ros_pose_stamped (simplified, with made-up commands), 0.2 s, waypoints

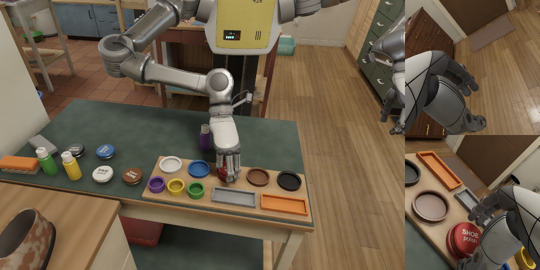R 672 -75 841, 3 0 -100, 99 14 3, 67, tips 12 9 134, 26 92 136, 7 92 135, -11 44 71. L 565 402 922, 0 0 -100, -100 -9 0, 42, tips 14 -21 135, 25 -80 135, 7 -80 135, -12 -81 131. Base. Camera 1193 -137 1376, -78 -2 -63, -2 100 0
right_pose: {position: {x: 0.6722, y: -0.0746, z: 0.8412}, orientation: {x: 0.655, y: 0.755, z: 0.009, w: 0.009}}
right_gripper: {position: 0.0667}
right_thumb: {thumb_x: 0.0119, thumb_y: 0.0094, thumb_z: 0.1338}
right_index: {index_x: 0.0259, index_y: 0.0924, index_z: 0.1357}
right_middle: {middle_x: 0.0071, middle_y: 0.0922, middle_z: 0.1355}
right_ring: {ring_x: -0.0110, ring_y: 0.0436, ring_z: 0.0709}
left_pose: {position: {x: 0.5646, y: 0.4015, z: 0.9220}, orientation: {x: -0.737, y: 0.676, z: -0.001, w: 0.000}}
left_gripper: {position: 0.0424}
left_thumb: {thumb_x: 0.0137, thumb_y: -0.0213, thumb_z: 0.1345}
left_index: {index_x: 0.0247, index_y: -0.0801, index_z: 0.1354}
left_middle: {middle_x: 0.0068, middle_y: -0.0798, middle_z: 0.1352}
left_ring: {ring_x: -0.0115, ring_y: -0.0807, ring_z: 0.1315}
base: {forward: 0.0000, left: 0.0000, turn_left: 0.000}

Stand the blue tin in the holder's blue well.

right_pose: {position: {x: 0.6723, y: -0.0747, z: 0.8462}, orientation: {x: 0.655, y: 0.755, z: 0.009, w: 0.009}}
right_gripper: {position: 0.0664}
right_thumb: {thumb_x: 0.0117, thumb_y: 0.0094, thumb_z: 0.1338}
right_index: {index_x: 0.0258, index_y: 0.0926, index_z: 0.1357}
right_middle: {middle_x: 0.0071, middle_y: 0.0924, middle_z: 0.1355}
right_ring: {ring_x: -0.0110, ring_y: 0.0440, ring_z: 0.0707}
left_pose: {position: {x: 0.5646, y: 0.4014, z: 0.9220}, orientation: {x: -0.737, y: 0.676, z: 0.000, w: 0.000}}
left_gripper: {position: 0.0426}
left_thumb: {thumb_x: 0.0133, thumb_y: -0.0212, thumb_z: 0.1345}
left_index: {index_x: 0.0246, index_y: -0.0795, index_z: 0.1354}
left_middle: {middle_x: 0.0067, middle_y: -0.0797, middle_z: 0.1352}
left_ring: {ring_x: -0.0115, ring_y: -0.0813, ring_z: 0.1314}
